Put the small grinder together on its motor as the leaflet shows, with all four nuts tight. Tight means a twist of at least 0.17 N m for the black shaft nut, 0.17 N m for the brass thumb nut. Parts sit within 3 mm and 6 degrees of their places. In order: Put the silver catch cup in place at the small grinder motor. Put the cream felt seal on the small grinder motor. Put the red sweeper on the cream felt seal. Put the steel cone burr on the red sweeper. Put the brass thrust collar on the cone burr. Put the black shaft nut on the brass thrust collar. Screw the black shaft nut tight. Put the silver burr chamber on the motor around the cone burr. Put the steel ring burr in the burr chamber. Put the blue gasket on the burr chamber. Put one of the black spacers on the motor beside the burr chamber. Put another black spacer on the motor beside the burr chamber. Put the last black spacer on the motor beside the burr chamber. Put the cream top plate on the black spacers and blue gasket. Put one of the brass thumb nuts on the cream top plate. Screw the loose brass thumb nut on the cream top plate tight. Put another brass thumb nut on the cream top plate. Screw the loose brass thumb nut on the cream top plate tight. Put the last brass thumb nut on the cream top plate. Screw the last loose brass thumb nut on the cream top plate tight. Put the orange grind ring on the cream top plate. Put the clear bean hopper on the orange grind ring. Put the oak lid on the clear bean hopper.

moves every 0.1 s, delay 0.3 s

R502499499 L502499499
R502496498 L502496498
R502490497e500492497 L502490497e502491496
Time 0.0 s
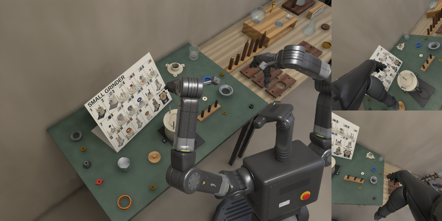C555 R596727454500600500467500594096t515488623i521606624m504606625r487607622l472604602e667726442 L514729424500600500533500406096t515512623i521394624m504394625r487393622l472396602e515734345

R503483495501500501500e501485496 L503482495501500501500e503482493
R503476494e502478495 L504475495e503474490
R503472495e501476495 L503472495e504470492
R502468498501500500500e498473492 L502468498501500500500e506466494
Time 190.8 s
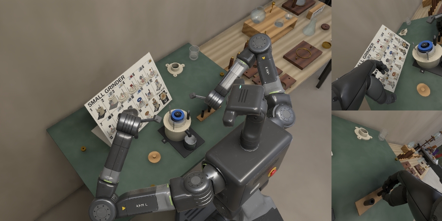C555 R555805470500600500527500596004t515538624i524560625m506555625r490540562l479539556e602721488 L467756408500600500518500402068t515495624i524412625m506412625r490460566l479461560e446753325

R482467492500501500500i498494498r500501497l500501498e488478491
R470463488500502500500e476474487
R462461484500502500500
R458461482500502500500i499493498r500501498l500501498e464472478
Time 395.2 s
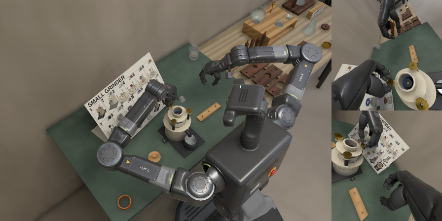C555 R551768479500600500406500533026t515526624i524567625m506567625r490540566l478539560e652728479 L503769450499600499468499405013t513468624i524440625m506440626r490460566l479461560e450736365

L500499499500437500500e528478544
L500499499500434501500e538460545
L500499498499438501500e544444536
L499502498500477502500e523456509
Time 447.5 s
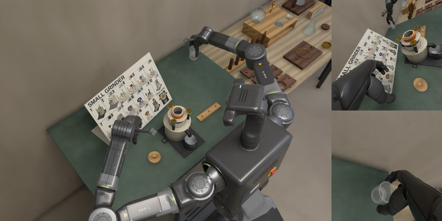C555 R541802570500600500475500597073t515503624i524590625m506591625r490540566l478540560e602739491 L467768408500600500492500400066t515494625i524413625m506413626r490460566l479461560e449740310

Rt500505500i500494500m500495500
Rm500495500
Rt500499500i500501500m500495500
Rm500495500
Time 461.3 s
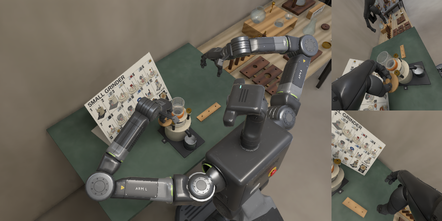C555 R551746479500600500429499570070t515504625i524589626m506589626r490540566l478539559e643716480 L498757422500600500456500410008t515465624i524442625m506442625r490457556l478458551e445731339

L525498532e512489537
L515512519e506499520
L506513507
L501508500
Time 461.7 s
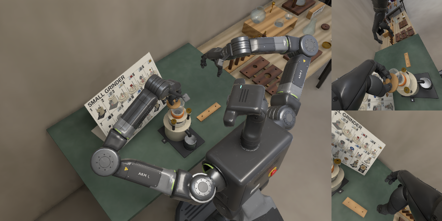C555 R551746479500600500429499570070t515504625i524589626m506589626r490540566l478539559e643716480 L508742434500600500456500410008t515465624i524442625m506442625r490457556l478458551e450721357

hold
hold
L500500499
hold
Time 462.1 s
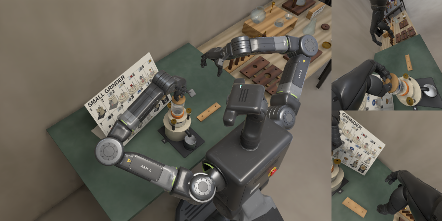C555 R551746479500600500429499570070t515504625i524589626m506589626r490540566l478539559e643716480 L512746440500600500456500410008t515465624i524442625m506442625r490457556l478458551e452721362

hold
hold
hold
hold
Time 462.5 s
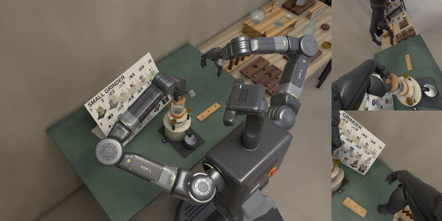C555 R551746479500600500429500570070t515504625i524589626m506589626r490540566l478539559e643716480 L512747440500600500456500410008t515465624i524442625m506442625r490457556l478458551e451721362

L500498498
L500498497
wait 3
L499500498
L499502497
L499504497
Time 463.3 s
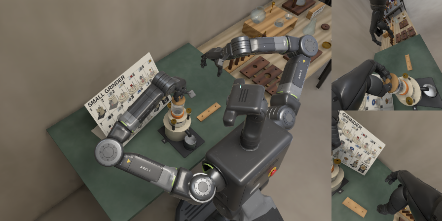C555 R551746479500600500429499570070t515504625i524589626m506589626r490540566l478539559e643716480 L512747439500600500456500410008t515465624i524442625m506442625r490457556l478458551e451721362

L499505497
L500506498
L500507499
L501505499
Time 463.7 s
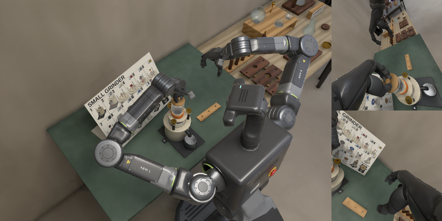C555 R551746479500600500429499570070t515504625i524589626m506589626r490540566l478539559e643716480 L512748439500600500456500410008t515465624i524442625m506442625r490457556l478458551e451722361

L500502499
hold
hold
Lt500496499i499502500m500503499
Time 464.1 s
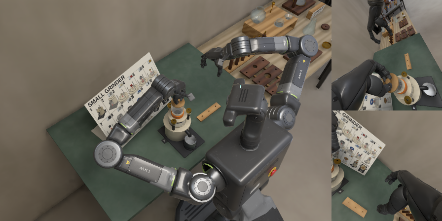C555 R551746479500600500429500570070t515504625i524589626m506589626r490540566l478539559e643716480 L512750439500600500456500410008t515465624i524442625m506442625r490457556l478458551e451723361

L500500499500499500500t500499500i500500501m500501500
Lt500501500i500499500m500499500
L500498498t500501500i500498499m500498500
L500490498t500502500i500497499m500497500
L500481498500501500500t500503500i500497500m500497500
L497476495t500508500i500492500m500491500r500501504l501502502
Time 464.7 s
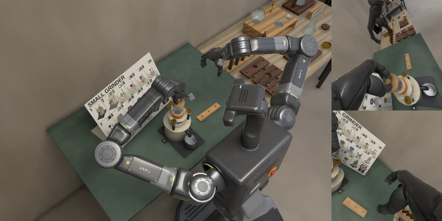C555 R551746479500600500429499570070t515504625i524589626m506589626r490540566l478539559e643716480 L512750439500600500457500410010t515466624i524442626m506441625r490457556l478458551e450723361

L492479489t500513500i500487501m500487500l500501503
L482486479i500489500r500502507l501502506
L473493469l500501504e490505463
L468498462i500498500r500499503e489510456
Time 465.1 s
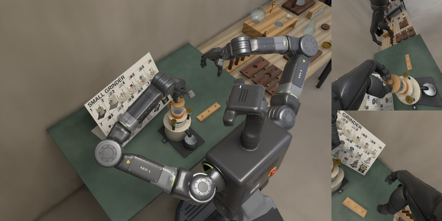C555 R551746479500600500429500570070t515504625i524589626m506589626r490540566l478539559e643716480 L511745439500600500456500410018t515470624i524437625m506437625r490457557l478458551e451721361

L466499459r500500502l500500502e491512452
L466499460r500500502e494513453
L467500462e497512454
L472499468l500500501
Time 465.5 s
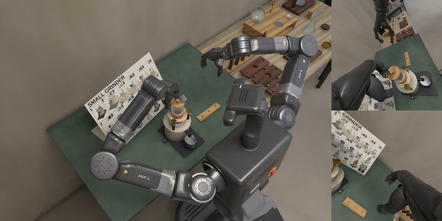C555 R551746479500600500429500570070t515504625i524589626m506589626r490540566l478539559e643716480 L502742429500600500456500410039t515480624i524426625m506426625r490459563l478460557e448723349

L479499475r500501501
L488499485
Ll501500501
hold
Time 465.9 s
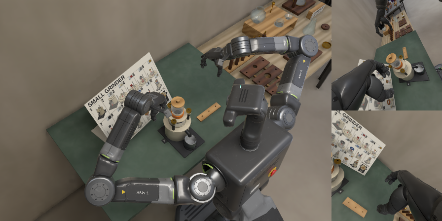C555 R551746479500600500429499570070t515504625i524589626m506589626r490540566l478539559e644716480 L489742414500600501457501410040t515481624i524426625m506426625r490459565l478460558e446728331

hold
hold
hold
hold
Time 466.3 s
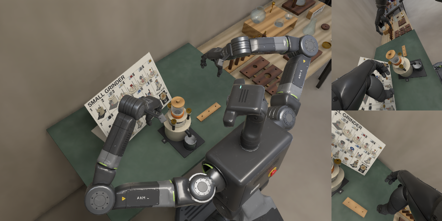C555 R551746479500600500429499570070t515504625i524589626m506589626r490540566l478539559e644716480 L486742411500600500456500410040t515481624i524426625m506426625r490460566l479460559e446729327

L501500500
hold
hold
L500499500
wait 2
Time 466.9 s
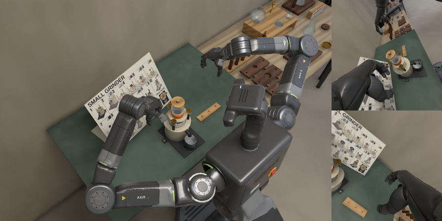C555 R551746479500600500429499570070t515504625i524589626m506589626r490540566l478539559e643716480 L486742411500600500456500410040t515481624i524426625m506426625r490460566l479460559e446729327

hold
hold
hold
hold
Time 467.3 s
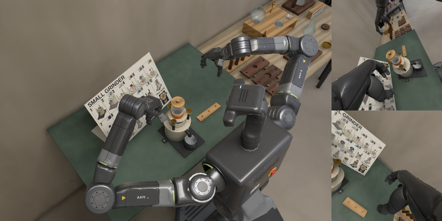C555 R551746479500600500429499570070t515504625i524589626m506589626r490540566l478539559e643716480 L486742411500600500456500410040t515481624i524426625m506426625r490460566l479460559e446729327

hold
hold
hold
hold
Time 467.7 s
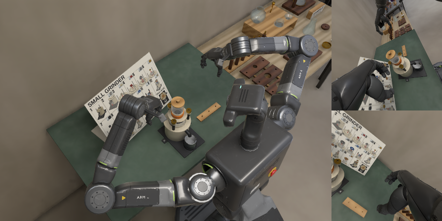C555 R551746479500600500429499570070t515504625i524589626m506589626r490540566l478539559e643716480 L486742411500600500456500410040t515481624i524426625m506426625r490460566l479460559e446729327

done
